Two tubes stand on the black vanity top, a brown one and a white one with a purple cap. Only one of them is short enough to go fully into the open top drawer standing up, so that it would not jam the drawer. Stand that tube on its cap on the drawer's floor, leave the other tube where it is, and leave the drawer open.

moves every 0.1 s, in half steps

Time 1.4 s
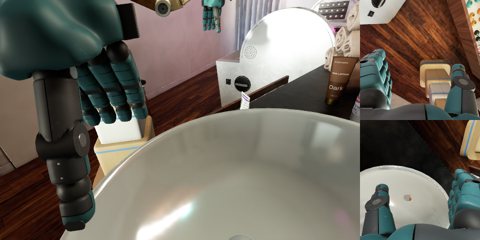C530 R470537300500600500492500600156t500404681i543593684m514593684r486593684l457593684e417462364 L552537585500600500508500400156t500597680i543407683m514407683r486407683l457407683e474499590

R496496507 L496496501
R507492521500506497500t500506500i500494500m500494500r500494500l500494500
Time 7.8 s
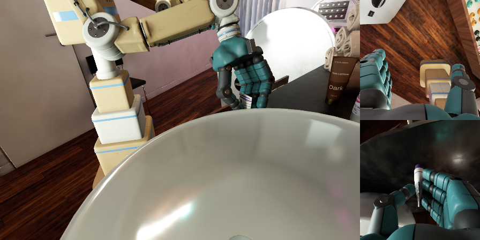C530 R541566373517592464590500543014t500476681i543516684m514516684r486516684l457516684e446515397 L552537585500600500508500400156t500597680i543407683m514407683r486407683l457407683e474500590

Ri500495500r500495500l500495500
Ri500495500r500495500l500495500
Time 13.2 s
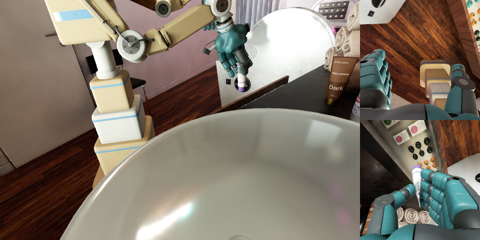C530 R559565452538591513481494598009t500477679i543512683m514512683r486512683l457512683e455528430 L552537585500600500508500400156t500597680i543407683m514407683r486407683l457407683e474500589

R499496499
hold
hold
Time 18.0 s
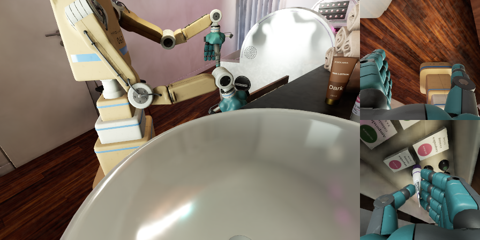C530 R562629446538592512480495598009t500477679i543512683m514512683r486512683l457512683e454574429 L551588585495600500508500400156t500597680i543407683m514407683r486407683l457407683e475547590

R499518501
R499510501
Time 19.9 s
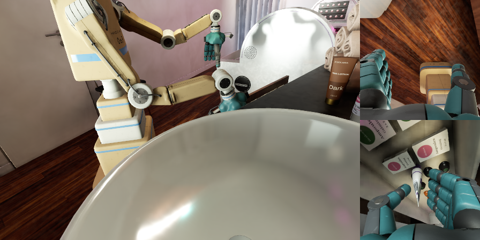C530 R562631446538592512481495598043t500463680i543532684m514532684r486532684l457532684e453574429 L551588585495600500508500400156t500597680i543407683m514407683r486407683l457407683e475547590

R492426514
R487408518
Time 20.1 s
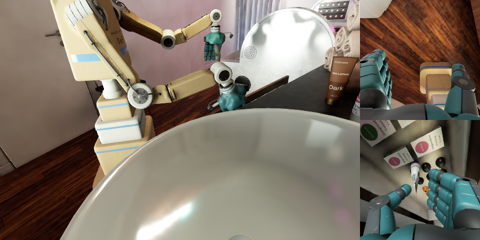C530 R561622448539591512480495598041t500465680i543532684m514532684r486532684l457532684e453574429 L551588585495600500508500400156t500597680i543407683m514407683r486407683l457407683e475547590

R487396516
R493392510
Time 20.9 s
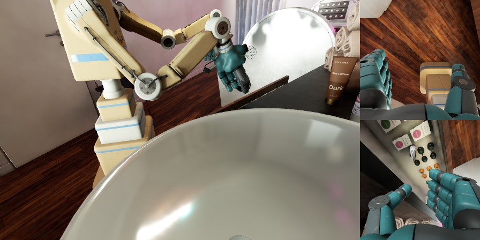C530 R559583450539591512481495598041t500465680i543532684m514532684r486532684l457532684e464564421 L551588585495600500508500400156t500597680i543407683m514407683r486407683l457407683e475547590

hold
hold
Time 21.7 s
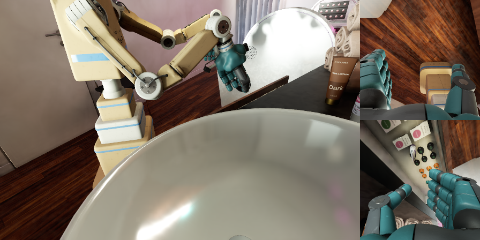C530 R559582450538592512481495598041t500465680i543532684m514532684r486532684l457532684e465563421 L551588585495600500508500400156t500597680i543407683m514407683r486407683l457407683e475547590

done
